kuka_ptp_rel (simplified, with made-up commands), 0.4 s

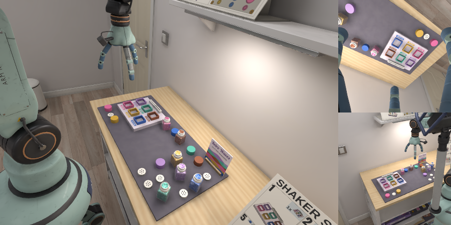R joints -25 -9 106 -2 78 -65, 317 137 396, 0 0 -100, 0 100 0, 142, tips 0 -82 147, 71 41 147, -71 41 147. Torso joints 315. Base. Camera 89 -485 685, 49 64 -60, 84 -54 10

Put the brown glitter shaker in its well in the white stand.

PTP_REL {A1 0.21, A2 0.47, A3 3.02, A4 -0.02, A5 -3.47, A6 -0.58}
GRIP(129.2)
SET_thumb({thumb_x 0.0, thumb_y 10.5, thumb_z 0.0})
SET_index({index_x -9.0, index_y -5.5, index_z 0.0})
SET_middle({middle_x 9.0, middle_y -5.5, middle_z 0.0})
